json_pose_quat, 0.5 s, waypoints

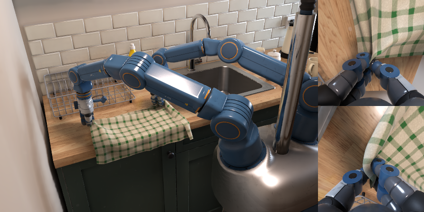R 537 217 963, 8 7 -99, -68 73 -1, 0, tips 0 -6 117, 18 8 119, -17 8 120. L 507 560 964, 3 2 -100, -100 4 -3, 0, tips 0 7 117, 17 -9 120, -18 -5 118. Camera -603 672 1604, 81 -33 -48, -39 -92 -5
{"right": {"position": [0.537, 0.217, 0.963], "rotation": [0.050, -0.364, 0.930, 0.016], "gripper": 0.000, "thumb": [0.000, -0.006, 0.117], "index": [0.018, 0.008, 0.119], "middle": [-0.017, 0.008, 0.120]}, "left": {"position": [0.507, 0.560, 0.964], "rotation": [0.017, -0.694, 0.720, -0.002], "gripper": 0.000, "thumb": [0.000, 0.007, 0.117], "index": [0.017, -0.009, 0.120], "middle": [-0.018, -0.005, 0.118]}}

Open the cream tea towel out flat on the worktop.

{"right": {"position": [0.600, 0.216, 0.961], "rotation": [0.156, -0.239, 0.957, 0.058], "thumb": [0.000, 0.011, 0.104], "index": [0.015, -0.005, 0.112], "middle": [-0.015, -0.005, 0.112]}, "left": {"position": [0.569, 0.560, 0.961], "rotation": [0.102, -0.691, 0.716, -0.016], "thumb": [0.000, -0.010, 0.104], "index": [0.015, 0.007, 0.111], "middle": [-0.016, 0.006, 0.111]}}
